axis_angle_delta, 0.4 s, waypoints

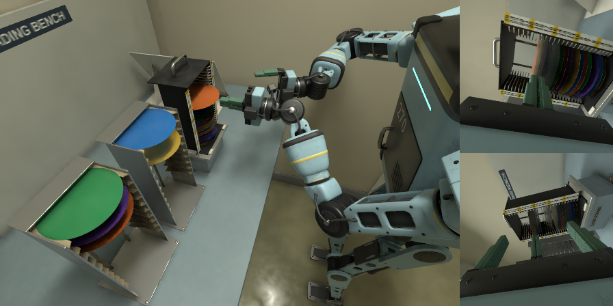R 505 -141 260, 93 37 0, 0 -1 -100, 110. L 584 -21 282, 100 -1 0, 0 0 -100, 2. Base. Camera 361 543 694, 24 -64 -73, -95 -31 -4

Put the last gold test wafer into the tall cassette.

right position: 0.0 0.0 0.0
left position: 3.2 -0.1 0.2; rotation: -0.28 -0.06 0.96 0.2; gripper: 0.6
